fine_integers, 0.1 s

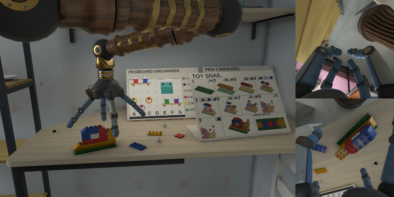R 532 -198 93, 0 0 -100, 84 55 0, 170, tips 0 -95 184, 145 0 158, 0 95 183, -146 0 157. L 387 428 295, 0 0 -100, 0 -100 0, 30, tips 0 25 178, 25 0 178, 0 -25 178, -25 0 178. Camera -227 -487 374, 96 17 -23, 17 -99 -2
53159,-19796,9286,-14901,-27655,-15,16994,0,-9499,18380,14535,-6,15785,-18,9455,18302,-14586,33,15729,38651,42793,29483,-31388,70,-22,2960,0,2450,17847,2472,2,17833,0,-2469,17833,-2474,3,17838

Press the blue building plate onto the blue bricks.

53156,-19803,9278,-14902,-27655,-18,19540,0,-10921,17909,14505,-6,15794,-19,11024,17877,-14596,33,15719,38642,42782,29482,-31391,72,-25,2989,0,2455,17846,2507,-5,17849,0,-2506,17849,-2508,-4,17854
